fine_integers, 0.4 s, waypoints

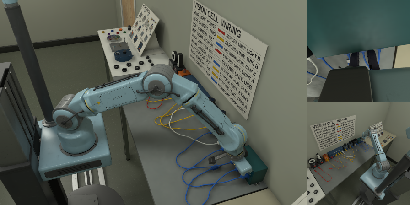R 666 -321 41, 32 -1 -95, 0 -100 1, 16. Base. Camera 164 -847 863, 22 76 -61, 96 -29 -1
66628,-32056,4128,30954,29,5022,1639,0,0,0

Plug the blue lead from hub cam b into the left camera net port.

66578,-32000,4420,30965,25,5027,2853,-1,1,-2
